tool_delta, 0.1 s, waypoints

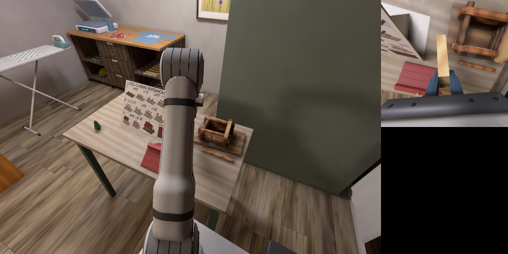R 8 570 723, 0 100 0, 99 0 -12, 19. Base. Head -59 42. Camera 793, 0 67 74, 100 0 0

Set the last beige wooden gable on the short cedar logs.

R563554509500500519491 B500500500 E501500
